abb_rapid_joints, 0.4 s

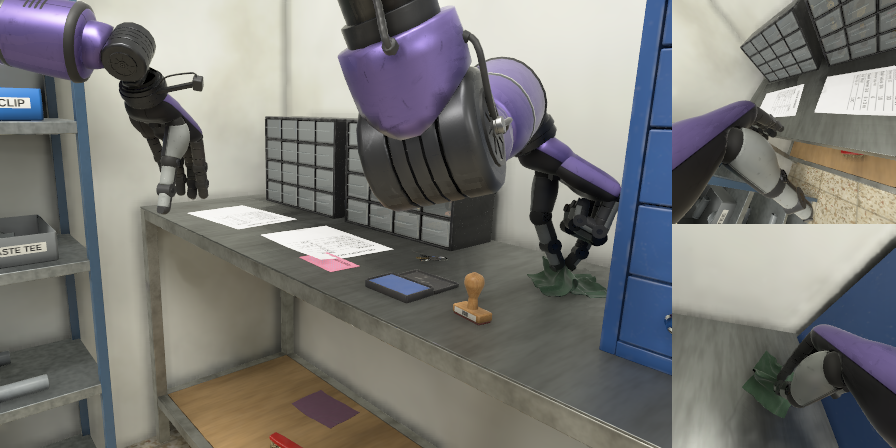R joints 10 20 17 87 -16 -85 64, 632 -829 935, 0 1 -100, 12 -99 -1, 0, tips 27 71 215, 29 96 217, 12 78 110, -18 75 98, -39 73 89. L joints 63 13 -92 87 25 -75 85, 764 -25 1008, 0 0 -100, -100 0 0, 168, tips 26 19 216, 37 -182 218, 7 -183 219, -22 -184 213, -49 -181 180. Torso joints 794. Camera -349 -502 1207, 97 11 -22, 11 -99 1
T_ROB_R: MoveAbsJ [10.1,20.3,16.9,86.5,-16.2,-85.3,63.6], vmax, fine, tool0;
T_ROB_R: g_MoveTo 0.0;
T_ROB_R: Set_thumb [27.0,71.3,215.4];
T_ROB_R: Set_index [28.7,95.8,216.9];
T_ROB_R: Set_middle [11.7,78.4,109.8];
T_ROB_R: Set_ring [-18.0,75.0,98.0];
T_ROB_R: Set_little [-38.8,73.2,88.9];
T_ROB_L: MoveAbsJ [62.6,13.4,-91.8,87.5,25.3,-74.8,84.9], vmax, fine, tool0;
T_ROB_L: g_MoveTo 168.0;
T_ROB_L: Set_thumb [26.4,18.6,216.2];
T_ROB_L: Set_index [36.8,-182.5,218.3];
T_ROB_L: Set_middle [7.0,-183.1,219.2];
T_ROB_L: Set_ring [-21.9,-183.9,212.8];
T_ROB_L: Set_little [-49.0,-180.8,180.0];
Set_torso [793.9];

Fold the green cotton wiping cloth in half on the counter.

T_ROB_R: MoveAbsJ [10.8,20.6,17.3,89.5,-15.9,-88.7,61.9], vmax, fine, tool0;
T_ROB_R: g_MoveTo 0.5;
T_ROB_R: Set_thumb [28.1,86.1,210.3];
T_ROB_R: Set_index [30.7,82.0,211.8];
T_ROB_R: Set_middle [11.5,78.6,110.0];
T_ROB_R: Set_ring [-18.4,75.6,97.5];
T_ROB_R: Set_little [-37.6,72.5,89.0];
